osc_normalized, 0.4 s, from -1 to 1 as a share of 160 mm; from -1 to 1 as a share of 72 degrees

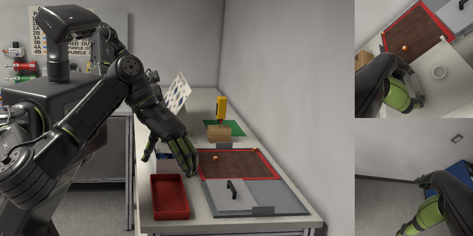R 461 -170 363, 0 0 -100, 100 0 0, 96, tips 15 -12 123, 21 106 124, 4 106 125, -13 107 122, -28 104 102. L 164 502 118, -6 -8 -100, -84 -54 9, 30, tips 15 -17 124, 15 -79 125, 6 -45 63, -10 -43 56, -22 -42 50. Base. Camera 794 -917 754, -37 87 -33, 91 41 5

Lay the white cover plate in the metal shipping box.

[0.000, 0.000, 0.000, 0.000, 0.000, 0.000, -1.00, 0.000, 0.000, 0.000, 0.000, 0.000, 0.000, 0.000, 0.000, 0.000, 0.000, 0.000, 0.000, 0.000, 0.000, 0.000, -0.003, 0.011, -0.064, 0.000, 0.000, 0.000, 0.71, 0.000, 0.000, 0.000, 0.000, 0.000, 0.000, 0.000, 0.000, 0.000, 0.000, 0.000, 0.000, 0.000, 0.000, 0.000, 0.000, 0.000, 0.000]
